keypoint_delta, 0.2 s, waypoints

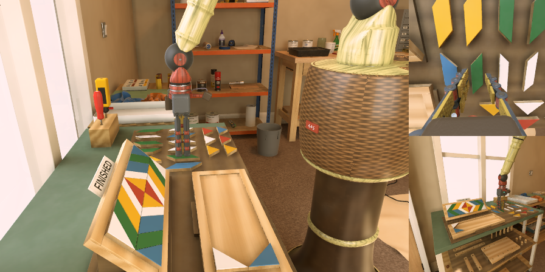R -74 389 893, 0 100 0, -9 0 100, 36. Base. Camera 445, 0 37 93, 100 1 0

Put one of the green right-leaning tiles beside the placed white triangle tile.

R500509500 B500500500
